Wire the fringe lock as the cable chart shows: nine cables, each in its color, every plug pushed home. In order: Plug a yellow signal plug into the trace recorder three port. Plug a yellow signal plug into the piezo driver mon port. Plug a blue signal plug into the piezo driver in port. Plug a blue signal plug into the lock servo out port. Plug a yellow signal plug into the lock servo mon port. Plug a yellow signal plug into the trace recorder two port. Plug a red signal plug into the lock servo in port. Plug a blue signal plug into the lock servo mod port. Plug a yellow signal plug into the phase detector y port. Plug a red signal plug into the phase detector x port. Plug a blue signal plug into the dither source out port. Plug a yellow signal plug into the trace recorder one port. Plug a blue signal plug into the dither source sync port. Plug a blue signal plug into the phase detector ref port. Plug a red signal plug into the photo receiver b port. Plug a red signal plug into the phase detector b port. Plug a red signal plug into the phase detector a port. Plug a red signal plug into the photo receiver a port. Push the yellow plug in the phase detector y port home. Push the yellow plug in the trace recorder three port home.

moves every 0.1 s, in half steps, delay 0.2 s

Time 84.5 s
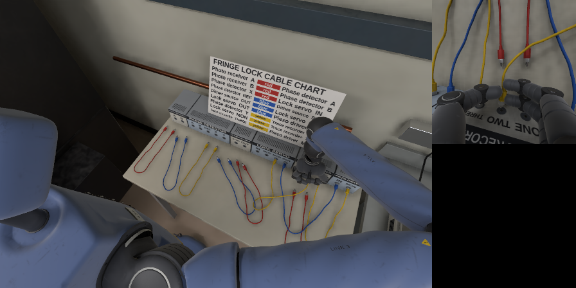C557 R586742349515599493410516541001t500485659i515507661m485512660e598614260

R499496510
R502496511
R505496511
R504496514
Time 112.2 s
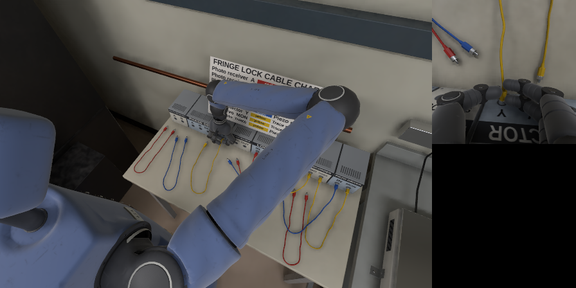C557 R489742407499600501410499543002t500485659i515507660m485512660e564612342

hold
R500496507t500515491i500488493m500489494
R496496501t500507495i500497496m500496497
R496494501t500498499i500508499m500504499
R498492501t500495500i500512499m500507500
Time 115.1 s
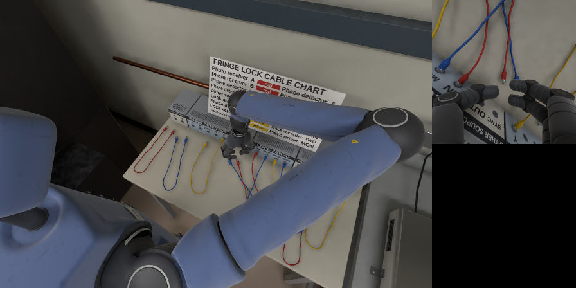C557 R509735382495600499403495478016t500480659i515519660m485519660e581603314

R498532487498498511500
R497538488e507528496
R496540493e504526502
R497538499e502526506
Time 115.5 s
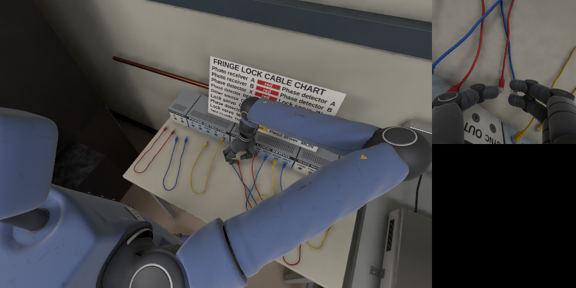C557 R509741379484599496404484476016t500480659i515519660m485519660e586611308

R497530499e502524503
R497520499e501518502
R499510498e502512499
R498506497e504508495
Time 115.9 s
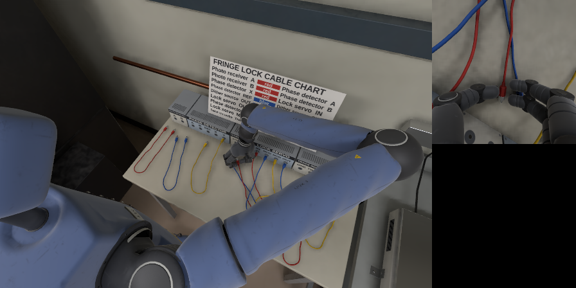C557 R509749379484599496404483476016t500480659i515519660m485519660e586615309

Re504506495
hold
Rt500505500i500495500m500496501
hold
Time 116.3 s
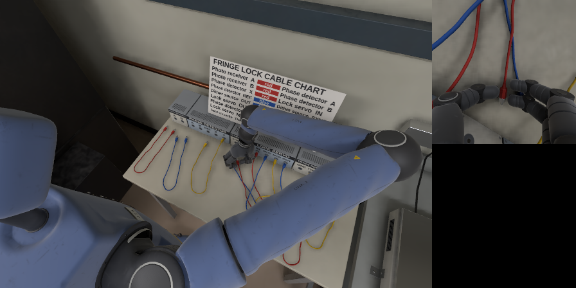C557 R509750379484599497404484476015t500480658i515519660m485518659e586616309

Ri500495500m500496501
Rt500504500i500495500m500496501
Rt500498500i500495500m500501501
Rt500501499i500498499m500499500
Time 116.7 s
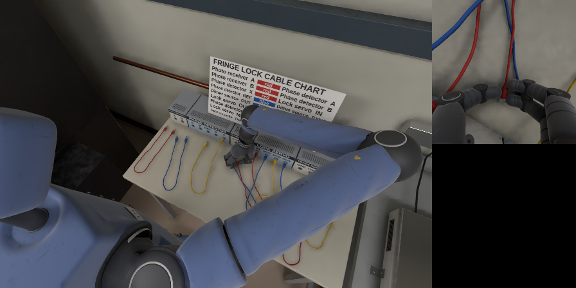C557 R509750379484599497404483476007t500484659i515514660m485514660e586616309

Rt500503498i500497498m500497499
hold
hold
hold
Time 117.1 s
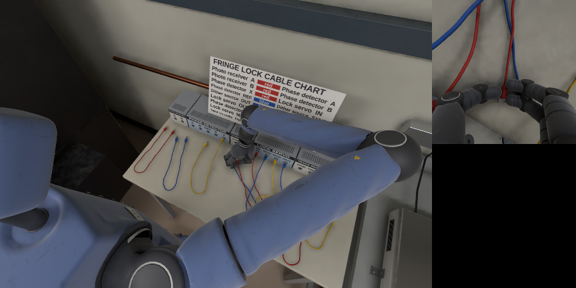C557 R509750379484599497404483476005t500485658i515512660m485514660e586617309

hold
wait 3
R498496497
R496490498
R491474501499506498500
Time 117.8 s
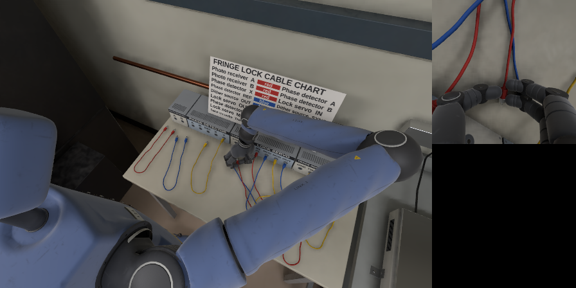C557 R509750379484599497404483476005t500485658i515512660m485514660e586617309

R483458504498512494500
R471440510499520488500t500504498i500497498m500497498
R461430517498526487500e472450538
R451438521497528485500t500505497i500496498m500496498
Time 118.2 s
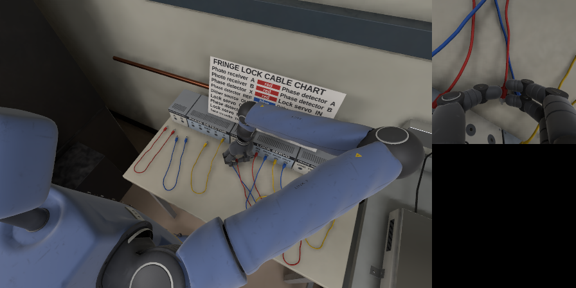C557 R507744379486599497403486482005t500485658i515512660m485513660e585614310

R446454519499530484500m500495498
R446470519499532484500t500506497
R448480523497532485500m500494498
R442490529496530483500t500507496i500495498m500494497e432486589
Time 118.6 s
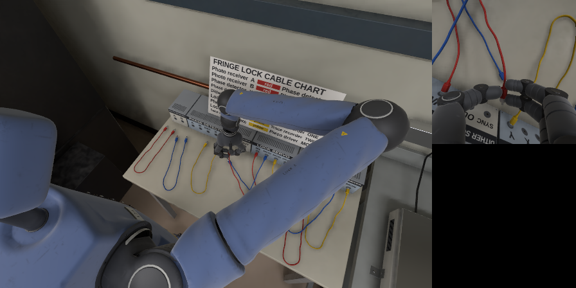C557 R497733384497600498400497505004t500485658i515511659m485513660e577604322

R439498531498530482500e415472596
R441502530499532484500t500508495i500494497m500493496e406460589
R446506531499530484500e411472579
R447514547499520488500e425506572
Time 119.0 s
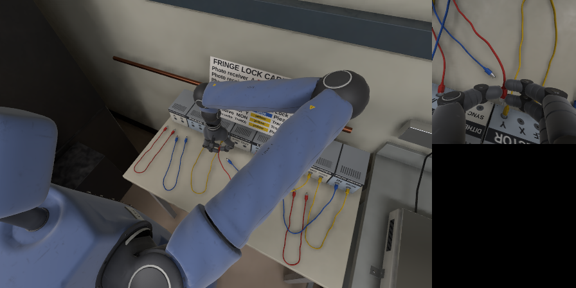C557 R485732390508600496404509528004t500485658i515511660m485513660e562599341

R450526562499510496500t500509495i500494497m500491496e439530563
R470534566e455532547
R489538555t500510494i500493496m500491495
R501530538
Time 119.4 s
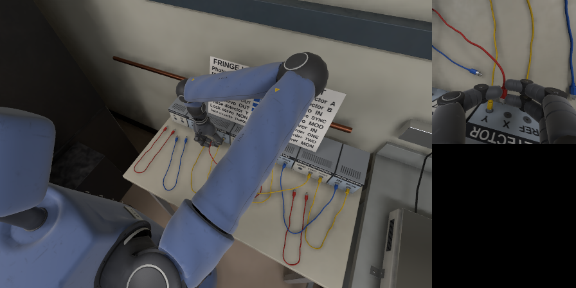C557 R475736402514599493410516540003t500485659i515510660m485513660e544598357

R504518524t500511493i500492496m500490495
R502506511
R499500503t500512492m500489494
hold
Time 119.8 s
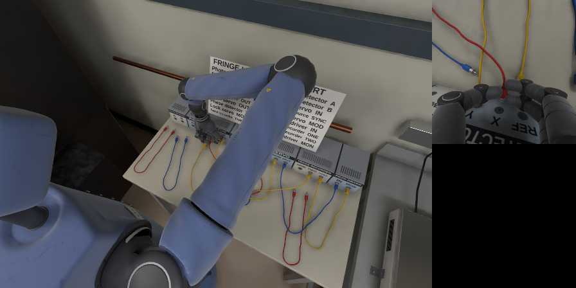C557 R476742409514599493410516540003t500485659i515510660m485513660e540603362

Rt500513492i500491495
hold
Rt500514491m500488493
hold
R500496500500502500500t500515490i500490494m500487493
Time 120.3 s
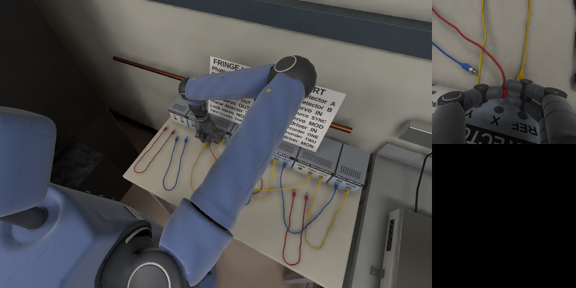C557 R476742410514599494410515540003t500486659i515510660m485513660e540603362

R503494505502506499500
R508494512502506499500
R508496512t500516489i500489493m500486492
R505496511499502498500
R502496511
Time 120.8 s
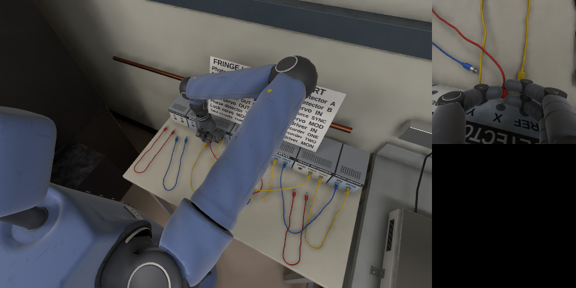C557 R477742411514599494411515543003t500486659i515510660m485513660e541603361

R503496512
R505496518
R507496522
hold
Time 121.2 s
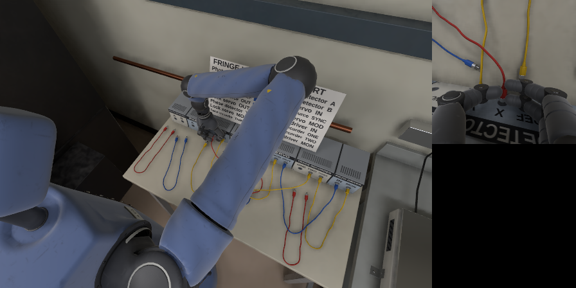C557 R479742413514599493411516543003t500485659i515510660m485513660e540604361

hold
R499496510t500514490i500489494m500488493
R498494504t500507496i500495497m500494497
R495494503t500499500i500501500m500501500
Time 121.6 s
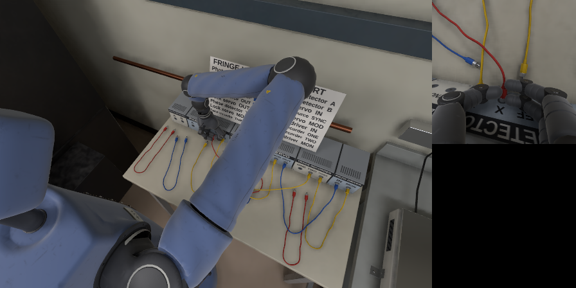C557 R479742414515599494411516542003t500485659i515510660m485513660e540604362

R495490503t500498500i500502500m500502500
R494480499t500497500i500504500m500504500
R497470492t500496500i500505500m500505500
R501468480498498501500t500496500i500506501m500506500
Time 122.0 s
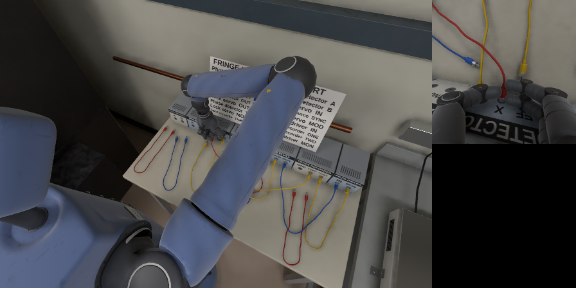C557 R479742414515599494411516542005t500484659i515510659m485513660e540604362

R504470471499492503500
R507478474499482503500t500499499i500503500m500502499
R507488481498472504500i500502500e517484482
R502496484498466504500m500499500
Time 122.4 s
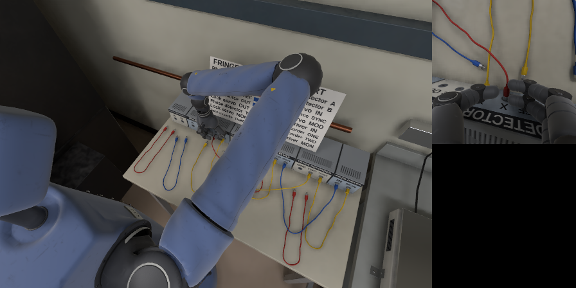C557 R480736410514599494410515540015t500480659i515516660m485519660e543600358

R503494486499464506500
R504494485499464506500
R507494481499466506500
R506496479499466506500
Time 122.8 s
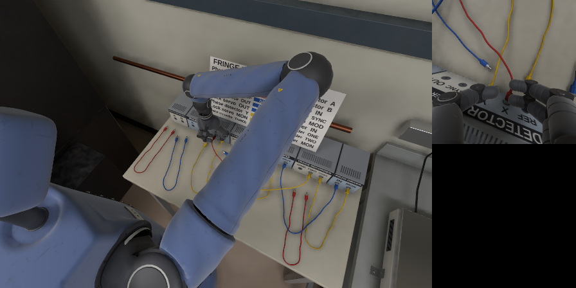C557 R481734407512599497402512517016t500480658i515518660m485519660e546597354

R506496479498466504500e520490479
R506496477498464504500e519488478
R507494478499464506500
R509496477499466506500
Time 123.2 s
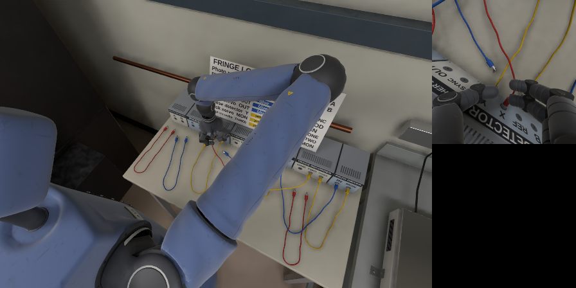C557 R483734403509600498401509491016t500480658i515518660m485519660e551595350

R511498476499466506500
R508498476499466506500
R508498476501466504500
R509498477499466503500e522494476
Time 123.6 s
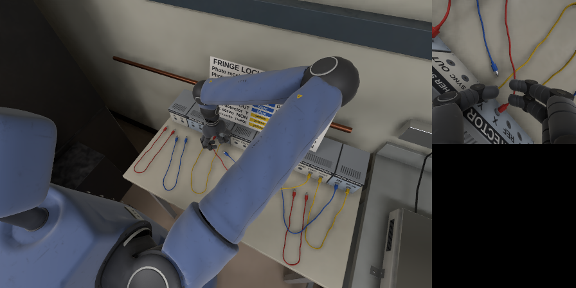C557 R485734398505600499406505465016t500480658i515518660m485519660e556593344

R508498476498466504500e520496477
R507496478498468504500e521494474
R508496480499470506500
R507496486499476503500
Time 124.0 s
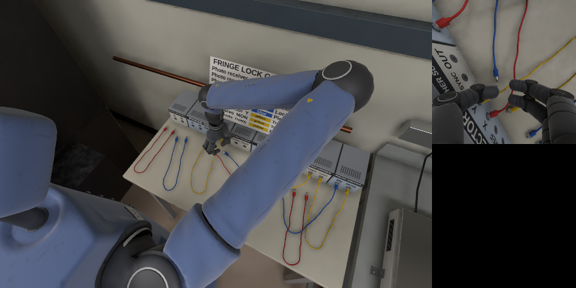C557 R487734392502600500419502442016t500480658i515518660m485519660e561592339

R505498489499484503500
hold
R499498498500498500500
hold
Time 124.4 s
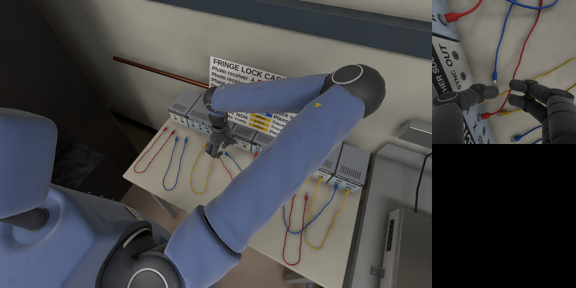C557 R489733389499600500430499428016t500480658i515518660m485519660e564591334

hold
R503504501504514495500t500497500i500504500m500504500
R507510503508526490500
R508514504507532488500t500497500
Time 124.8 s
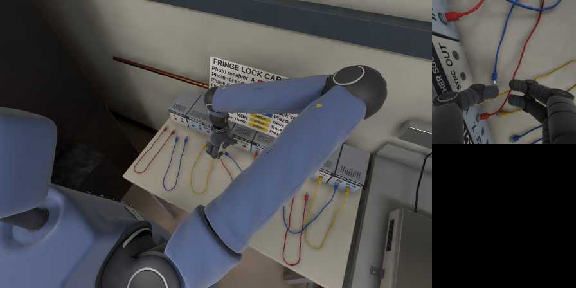C557 R490733389499600499431499427016t500480658i515518660m485519660e564591334

R508514504507532488500
R508514504508532487500e482506524
R509516503508528487500e481506525
R511524505504518492500e492518517
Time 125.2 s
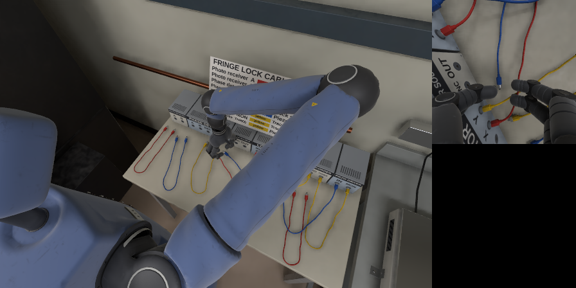C557 R492737390507600504417508444023t500476658i515522660m485522660e562593337

R512536504e506530508
R511540502
R503538501
R496530498
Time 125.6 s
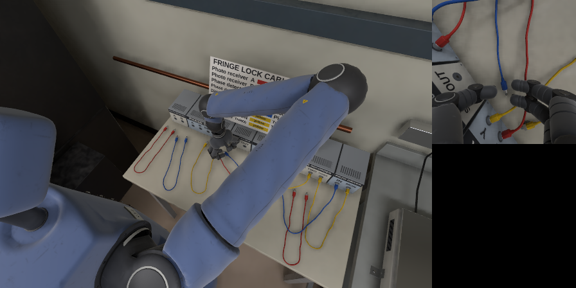C557 R495743391513599506411514457023t500476658i515522660m485522660e560596342

R496520498
R498512497
R499508496
R499506496
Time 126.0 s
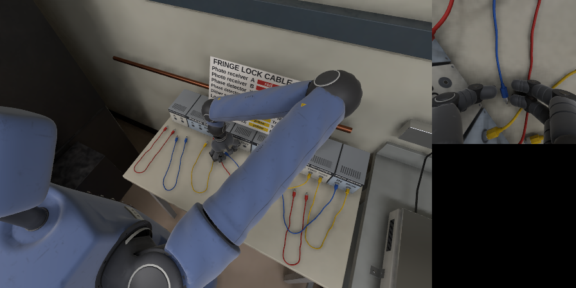C557 R495750392513599506411514457023t500476658i515522660m485522660e560602343

hold
Rt500506500i500496500m500497501
Ri500495500
R499504498t500506500m500496501
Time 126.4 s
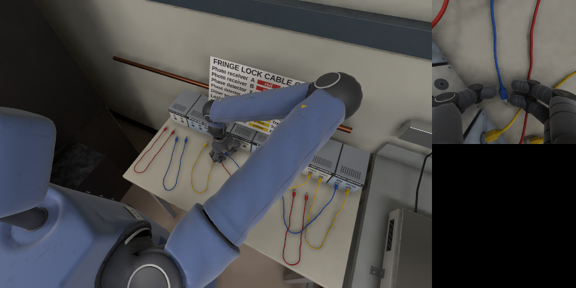C557 R495750392512599506411513457022t500476658i515522660m485521659e561603343

Rt500504500i500495500m500496500
Rt500498500i500495500m500496500
R502504499i500495500m500496500
Ri500495500m500501501
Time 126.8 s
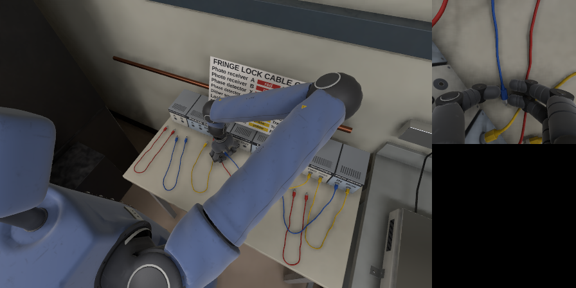C557 R495750391512599506411513457012t500483658i515518660m485518660e561603343

Ri500495500
Ri500495500
Ri500494499
Ri500494499
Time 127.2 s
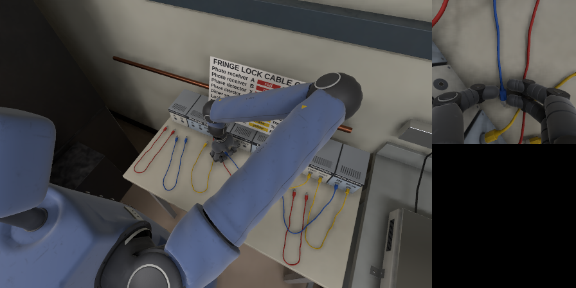C557 R495750391512599506411513457012t500480658i515514661m485516659e561603343

Rt500504499i500497498m500498500
Rt500510495i500493495m500493497
Rt500504501i500499500m500498501
Rt500500501i500500501m500501501
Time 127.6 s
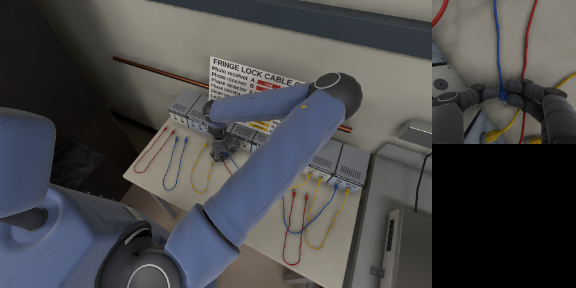C557 R495750391512599506411513457010t500480658i515511661m485516659e561603343

Rt500502500i500498500m500499500
hold
R497504499
hold
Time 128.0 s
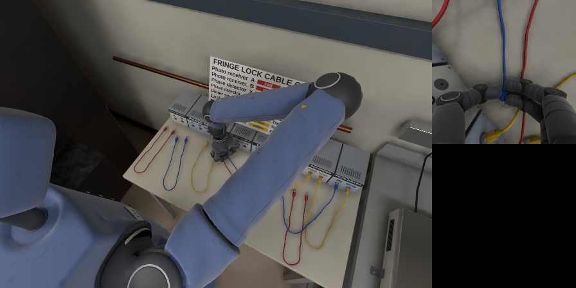C557 R495750391512599506411514457005t500484658i515510660m485514659e561603343

hold
R499498498
R499492498
R500482500502506499500m500498500
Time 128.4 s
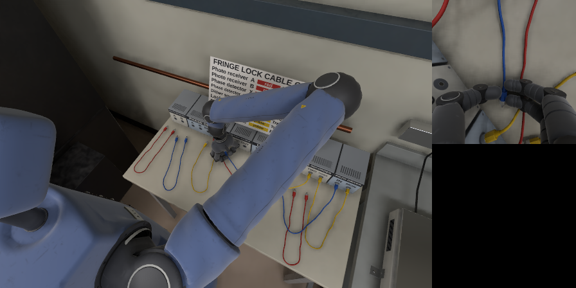C557 R495751391512599506411514457004t500484657i515509660m485514659e560603343

R502470499501514502500t500502499i500497499e504482488
R503458493499522503500t500503499m500497500
R503450491501528504500t500504499i500496499m500497499
R508452490499534506500i500496498m500496498
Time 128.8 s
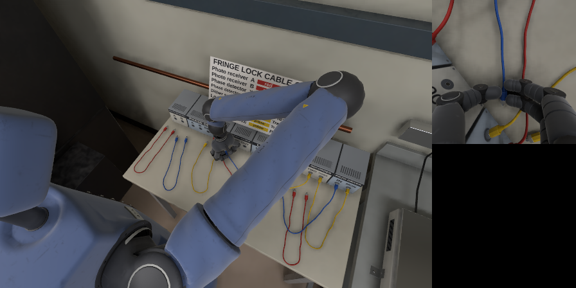C557 R496747392512599506409513461004t500485658i515509660m485514659e561600342

R513462491499536506500t500505498i500495498m500495498
R514472493499536506500t500506497
R512482492500536507500i500495497e523502470
R512488489500536507500t500507496i500494497m500494497e523506470
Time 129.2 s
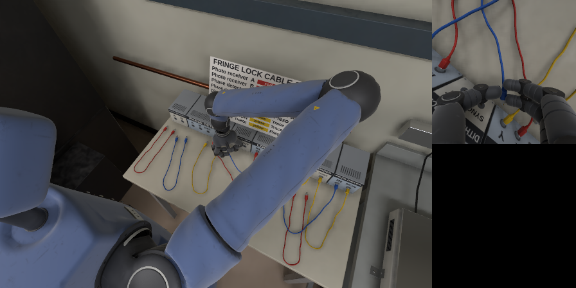C557 R498738390509600503402510484003t500485659i515508660m485514660e565596335

R514492488500536507500t500508496m500493497e527512468
R517496489499536506500e530514466
R521498491499536506500t500509495i500493496m500492497e528518467
R517500493500536507500m500491496e528520467
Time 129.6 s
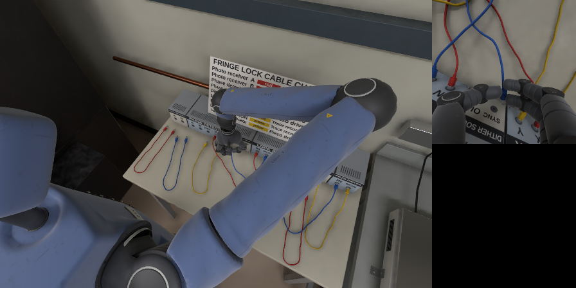C557 R501735388505600501401504511003t500485659i515507660m485514660e570596328

R518504495500532507500t500510494i500492495e527520468
R529518500501520504500i500491495
R541532507500510500500t500511494m500490495
R535530513t500511493
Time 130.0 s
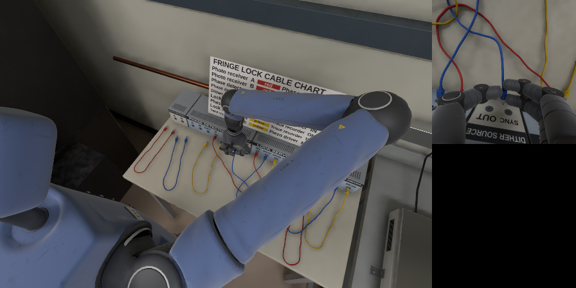C557 R506736386500600500407500537002t500485659i515507660m485514660e576599322

R521520513500500500500t500512493i500491495m500489495
R508508509i500490494
hold
Rt500514492i500489494m500488494
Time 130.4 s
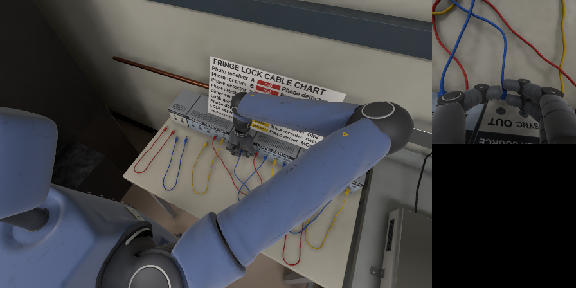C557 R513742389499600500409499541002t500485659i515507661m485514660e578604320

hold
Rt500515491i500489493m500487493
R497496499502500499500t500515490i500488492m500486493
R499492503505504497500
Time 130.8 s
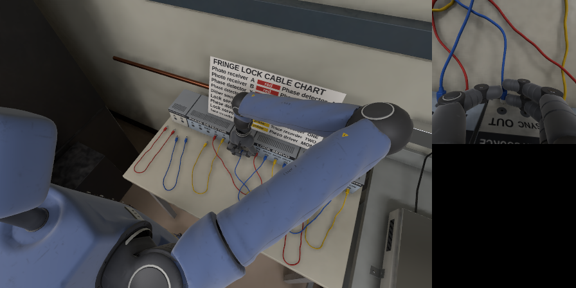C557 R514743389499600500409499541001t500486660i515506661m485514661e578605320

R503490505509506496500t500516489i500487492m500485492
R503492505
R503494508502502499500t500517488i500487491m500484491
R503496512
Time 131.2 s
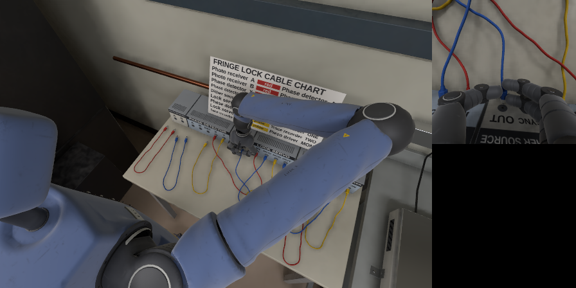C557 R514742390501600504410499543001t500486660i515506661m485514661e579604318

R504496517
R508498523502500499500
R511498531
hold
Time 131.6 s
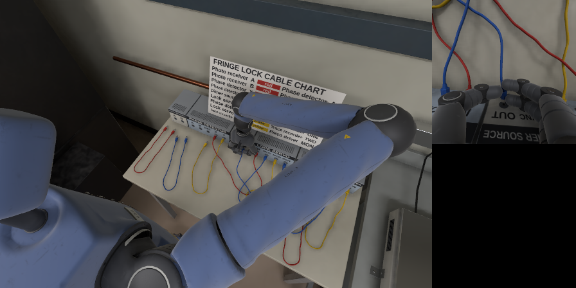C557 R515741391501600504410499544001t500486660i515505660m485513661e579604319

R511500531
hold
hold
R506502523
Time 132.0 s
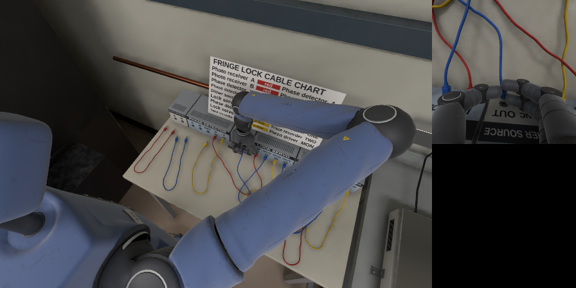C557 R515740391501600504410499543001t500485660i515504658m485513661e578604319

R501502516
R497502507
R492500498
R488498489500494500500
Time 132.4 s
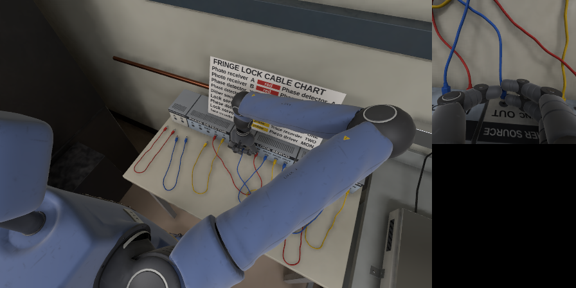C557 R515741391501600504410499544001t500485660i515504658m485513661e579604319

R482494481498486501500
R474492469496476501500t500516490i500491495m500487493e499490498
R467494465494470502500t500514491i500492496m500488494e497488502
R466500463494470502500
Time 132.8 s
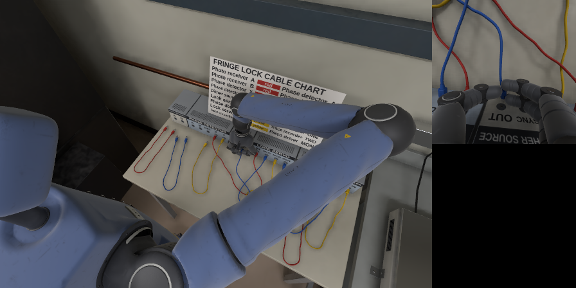C557 R513741390501600504408499540001t500485660i515504658m485513661e579604318

R469510465496474501500
R478528471
R488542479498496501500
R496538486
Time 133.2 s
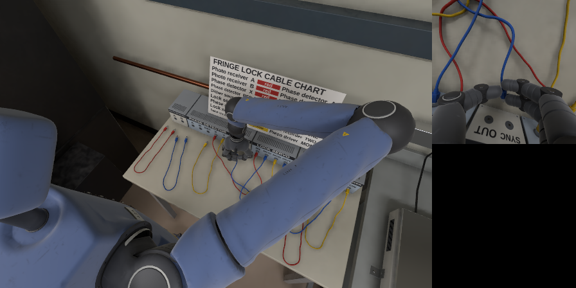C557 R507742381500600501402500519001t500485660i515504659m485513661e578603320

R498522494i500492496
R499510498t500509494i500497497m500492496
Rt500501497i500506499m500500498
Rt500496499i500512500m500505500
